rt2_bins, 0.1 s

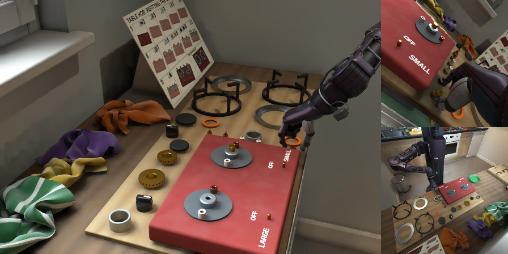R 424 -126 47, -1 0 -100, 98 19 -1, 18, tips 13 18 104, 13 60 105, 5 37 62, -9 34 55, -18 33 50. Base. Camera 201 756 586, 44 -76 -49, -87 -50 0

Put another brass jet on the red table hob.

0 128 128 126 128 128 128 199 128 128 128 128 128 128 128 128 128 128 128 128 128 128 128 128 128 128
